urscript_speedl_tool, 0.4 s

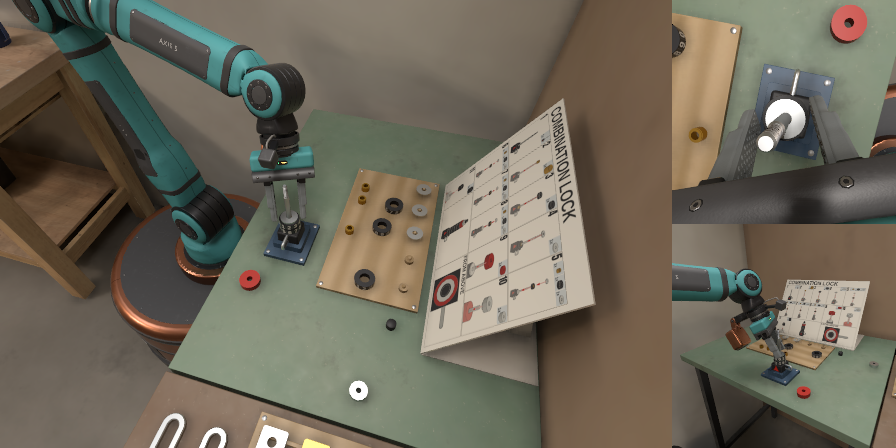R -91 562 486, 5 91 -42, -99 0 -13, 44. Camera 655, 0 78 63, 100 0 0

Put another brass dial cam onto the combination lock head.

speedl(in_tool([0.048, 0.001, -0.101, -0.01, 0.00, 0.00]), a=5)
rq_move(188)
